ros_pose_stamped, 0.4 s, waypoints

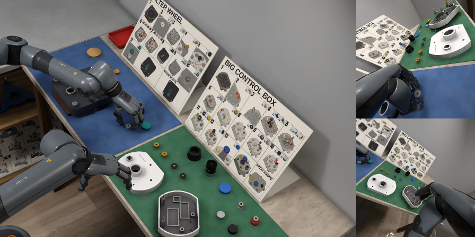R 465 -317 1095, 0 0 -100, 100 0 0, 96, tips 17 -13 122, 29 106 123, 6 107 125, -18 107 121. L 646 65 885, 0 0 -100, -81 59 0, 27, tips 17 -25 124, 25 -69 124, 6 -68 124, -13 -40 67. Base. Camera 291 -1117 2180, 30 64 -71, 93 -35 8
right_pose: {position: {x: 0.4648, y: -0.3172, z: 1.0953}, orientation: {x: -0.707, y: -0.707, z: 0.000, w: 0.000}}
right_gripper: {position: 0.0960}
right_thumb: {thumb_x: 0.0168, thumb_y: -0.0126, thumb_z: 0.1220}
right_index: {index_x: 0.0291, index_y: 0.1060, index_z: 0.1235}
right_middle: {middle_x: 0.0056, middle_y: 0.1069, middle_z: 0.1246}
right_ring: {ring_x: -0.0180, ring_y: 0.1068, ring_z: 0.1211}
left_pose: {position: {x: 0.6458, y: 0.0652, z: 0.8848}, orientation: {x: 0.452, y: -0.892, z: 0.000, w: 0.002}}
left_gripper: {position: 0.0275}
left_thumb: {thumb_x: 0.0171, thumb_y: -0.0245, thumb_z: 0.1237}
left_index: {index_x: 0.0255, index_y: -0.0686, index_z: 0.1245}
left_middle: {middle_x: 0.0056, middle_y: -0.0685, middle_z: 0.1243}
left_ring: {ring_x: -0.0131, ring_y: -0.0402, ring_z: 0.0667}
base: {forward: 0.0000, left: 0.0000, turn_left: 0.000}

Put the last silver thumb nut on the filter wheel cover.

right_pose: {position: {x: 0.4645, y: -0.3171, z: 1.0953}, orientation: {x: -0.707, y: -0.707, z: 0.000, w: 0.000}}
left_pose: {position: {x: 0.6459, y: 0.0652, z: 0.8806}, orientation: {x: 0.452, y: -0.892, z: 0.000, w: 0.002}}
left_gripper: {position: 0.0239}
left_thumb: {thumb_x: 0.0171, thumb_y: -0.0276, thumb_z: 0.1237}
left_index: {index_x: 0.0255, index_y: -0.0666, index_z: 0.1245}
left_middle: {middle_x: 0.0056, middle_y: -0.0664, middle_z: 0.1243}
left_ring: {ring_x: -0.0131, ring_y: -0.0402, ring_z: 0.0668}
